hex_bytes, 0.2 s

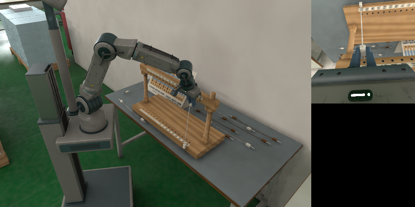R 189 642 979, 27 94 22, -64 0 77, 13. Base. Camera 977, 0 55 83, 100 0 0

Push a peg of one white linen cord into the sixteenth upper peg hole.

7D67FF80F800800800FFE800800800
